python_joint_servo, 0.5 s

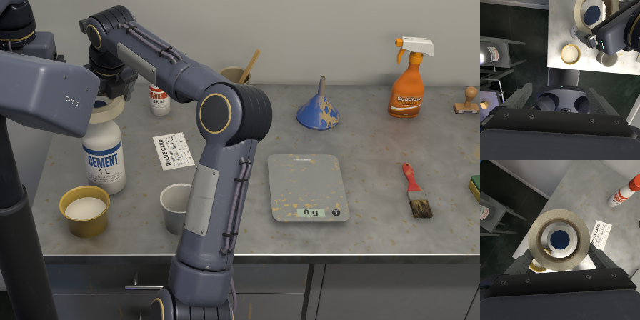R joints -12 31 29 74 -31 72 4, 523 -11 1141, 27 21 -94, 62 -78 0, 106. L joints -48 16 -11 66 -14 110 34, 368 81 1267, 0 0 -100, 0 -100 0, 110. Torso joints 505. Camera -565 -232 1949, 75 -4 -66, -3 -100 3
right.servo_j([-0.210, 0.538, 0.512, 1.297, -0.547, 1.256, 0.069])
right.gripper.move(0.106)
left.servo_j([-0.839, 0.286, -0.185, 1.153, -0.238, 1.916, 0.599])
left.gripper.move(0.110)
torso.move(0.505)

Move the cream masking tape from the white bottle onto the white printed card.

right.servo_j([-0.223, 0.540, 0.526, 1.236, -0.550, 1.318, 0.070])
right.gripper.move(0.102)
left.servo_j([-0.839, 0.287, -0.185, 1.152, -0.238, 1.917, 0.598])
